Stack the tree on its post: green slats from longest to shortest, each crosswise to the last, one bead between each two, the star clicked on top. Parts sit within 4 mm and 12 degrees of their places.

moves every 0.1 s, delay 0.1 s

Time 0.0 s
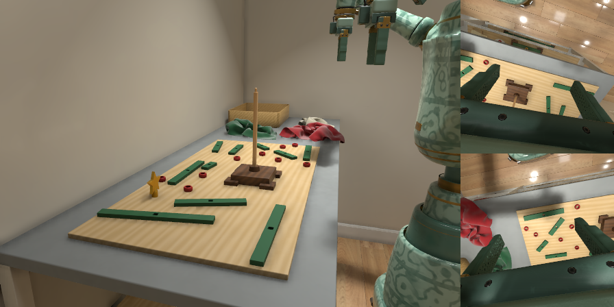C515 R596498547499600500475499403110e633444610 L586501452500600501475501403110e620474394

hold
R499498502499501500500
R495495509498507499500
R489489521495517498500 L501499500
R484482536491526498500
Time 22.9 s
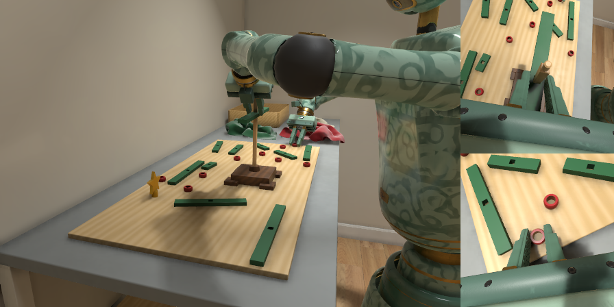C515 R565580578463573443416500554021e646509582 L521539481522573565595500469023e530505376

R498488494 L501553499
R494480487 L501549500
R491475479 L501543499
R488472473499500500500 L501531499
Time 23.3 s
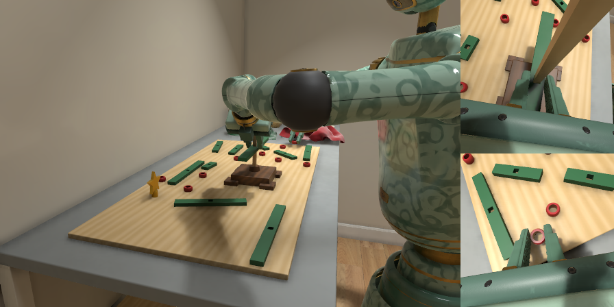C515 R564575575463573443416500554021e647508581 L521559481522573565595500469023e530515377

R486471469e502501499 L501518499
R485471467 L500508500
R485472467 L500503500500500500517
R485473466
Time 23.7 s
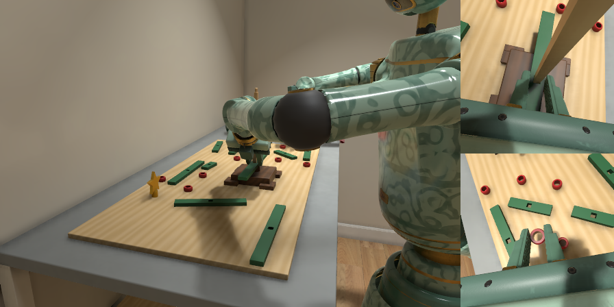C515 R557561560463573443416500554021e648508581 L521569481521573565595500469028e530521377

R484474466
R484474466
R485474465 L500497498
R485475466 L499493494
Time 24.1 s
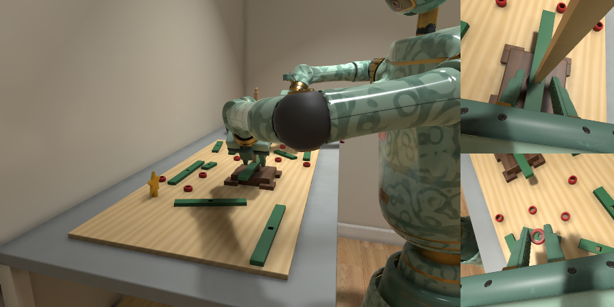C515 R551551547463573443416500554021e643507582 L521569481521573565595500469040e530521377

R484474466 L497488487
R484474465 L495484475
R484475465500499500500 L495484462
R484476465 L497488453
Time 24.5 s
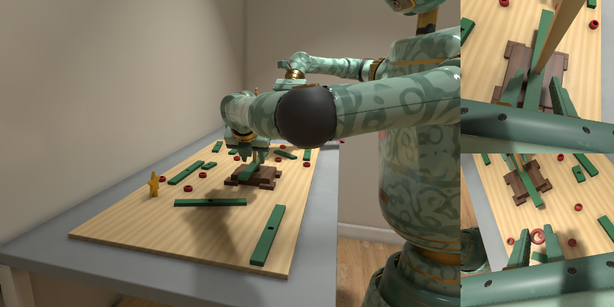C515 R543538530463573443416500554021e628508585 L519564473521573565595500469040e532517367

R484476464 L500494448
R485476465e460494500 L502498445
R485475465 L502501445
R484475465 L503503445
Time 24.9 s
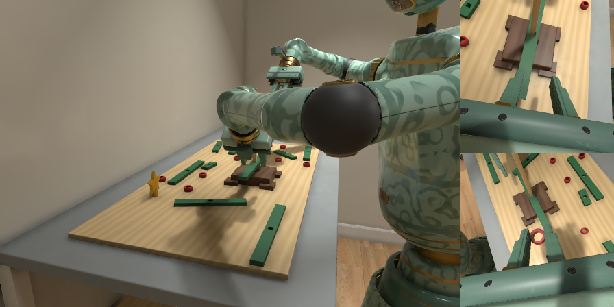C515 R536529516464573442416501554021e615507585 L518562453521573565595501469040e537516352

R484477465 L503504446
R484477465 L503505446499500499500
R484477465 L503507445
R485479466 L503508445e529495472
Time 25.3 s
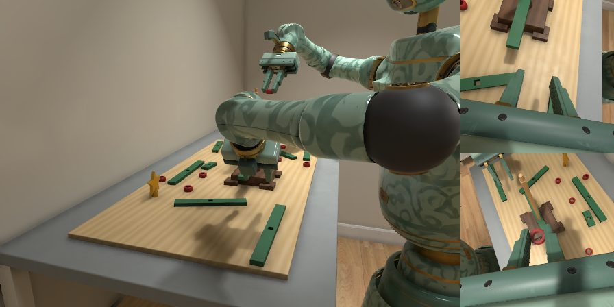C515 R528517498464573442416501554021e591501579 L519563426520573565595500470040e553516331

R486483470 L503508446
R490489478e478489486 L503508447
R494495486e489491492 L503508451
R498498494500500501500e495496496 L502506463
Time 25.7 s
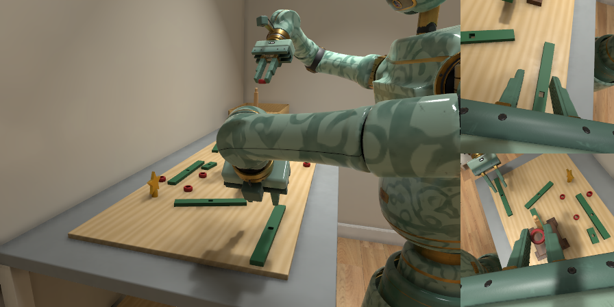C515 R523511487464573442416501554021e582497574 L520567406520573565595500470040e562515323

R500499499 L502504477
L501502489
hold
hold
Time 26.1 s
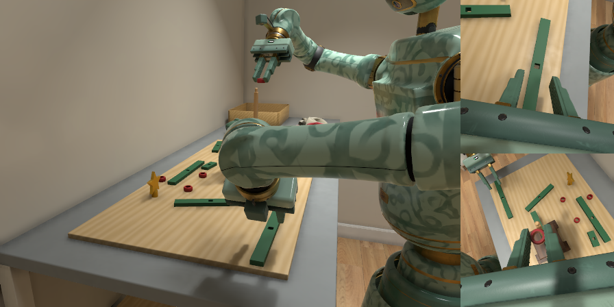C515 R522511486463573442416500554021e580496573 L520568394521573565595500469040e568515319

hold
hold
hold
R498500496 L503504509
R495501491 L505510517
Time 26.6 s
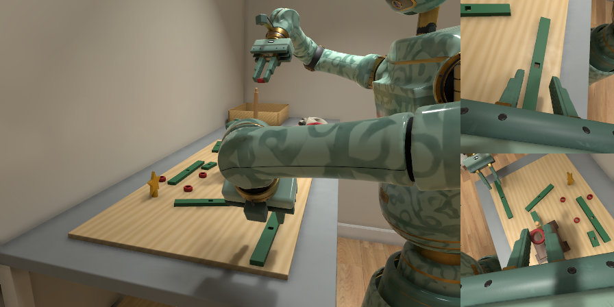C515 R522511485463573442416500554021e580496573 L520569396521573565595500469040e567515320

R493503489 L505513518
R493504488 L504512515
R495505490 L504512510
R497506494 L503511506
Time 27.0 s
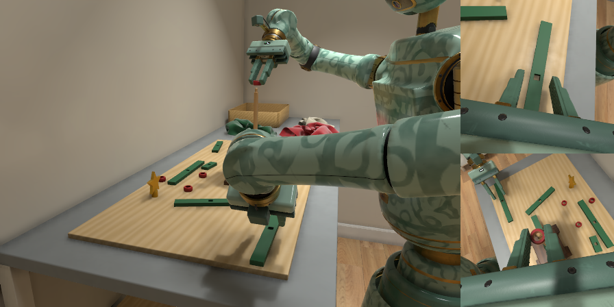C515 R518513480463573442416500554021e575496570 L522575402521573565595500469040e565517322

R499507497 L502509504
R501507499 L501508503
R501506500 L500505501
R501505501 L501502500
